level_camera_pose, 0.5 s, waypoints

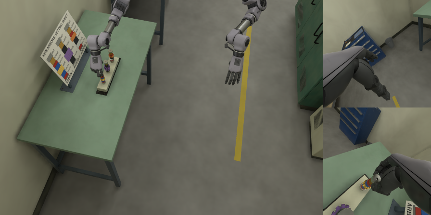R -360 1514 1130, 0 100 1, 8 1 -100, 23, tips 14 28 124, 22 66 125, 5 65 124, -12 41 58, -27 39 53. L 462 1372 1024, 0 100 0, 23 0 97, 96, tips 15 12 123, 26 -105 124, 5 -106 125, -16 -106 122, -40 -102 103. Base. Camera 1677, 3 87 50, 100 -3 0
R410878533500600501508501400023t500500500i500500500m500500500r500500500l500500500 L615843506500600500523500597096t500500500i500500500m500500500r500500500l500500500 B500500500

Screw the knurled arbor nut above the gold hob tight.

R410878532499600500416500446008t502513496i499494498m500495498r500501498l500501499
